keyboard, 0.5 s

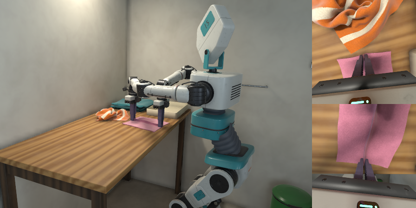R 47 474 1436, -1 100 -1, 51 1 86, 7. L -142 474 1553, 0 100 0, 51 0 86, 7. Base. Camera 1290, 1 23 97, 100 -4 0

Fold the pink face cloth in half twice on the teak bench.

R> r13 s1 L> r12
